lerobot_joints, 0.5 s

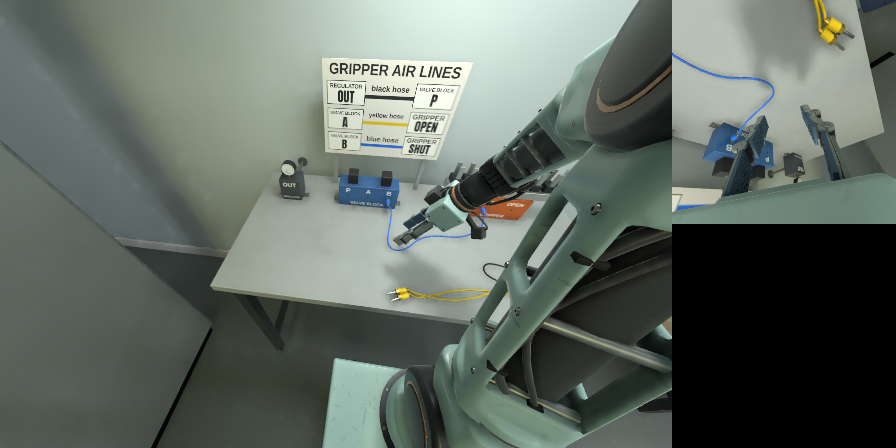R joints -9 9 -28 127 43 50 -113, 430 10 129, 21 41 -89, -90 43 -2, 60. Torso joints 322. Base. Camera -2 146 607, 67 10 -74, 14 -99 0
{"j1.pos": -8.7, "j2.pos": 8.9, "j3.pos": -27.7, "j4.pos": 126.7, "j5.pos": 43.1, "j6.pos": 49.7, "j7.pos": -113.1, "grip.pos": 43, "t1.pos": 322.0, "forward.pos": 0.0, "left.pos": 0.0, "turn_left.pos": 0.0}

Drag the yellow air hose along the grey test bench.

{"j1.pos": -3.2, "j2.pos": 11.5, "j3.pos": -26.4, "j4.pos": 128.1, "j5.pos": 31.5, "j6.pos": 59.5, "j7.pos": -143.5, "grip.pos": 43, "t1.pos": 321.9, "forward.pos": 0.0, "left.pos": 0.0, "turn_left.pos": 0.0}
